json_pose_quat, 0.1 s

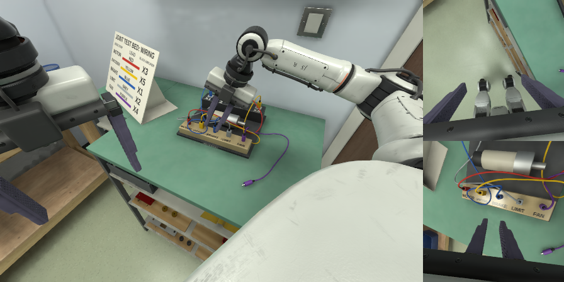R 478 -352 126, 28 19 -94, -84 -43 -34, 28. L 373 -10 244, 0 0 -100, 0 -100 0, 128. Base. Head -40 44. Camera 133 -53 491, 55 -47 -69, -65 -76 0
{"right": {"position": [0.478, -0.352, 0.126], "rotation": [0.158, -0.842, 0.511, -0.071], "gripper": 0.028}, "left": {"position": [0.373, -0.010, 0.244], "rotation": [0.001, 1.000, 0.000, 0.000], "gripper": 0.128}, "base": [0.000, 0.000, 0.000], "head": [-0.702, 0.766]}

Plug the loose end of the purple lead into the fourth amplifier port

{"right": {"position": [0.420, -0.376, 0.113], "rotation": [0.223, -0.789, 0.573, 0.013]}, "left": {"position": [0.373, -0.010, 0.245], "rotation": [0.000, 1.000, 0.000, 0.000]}}
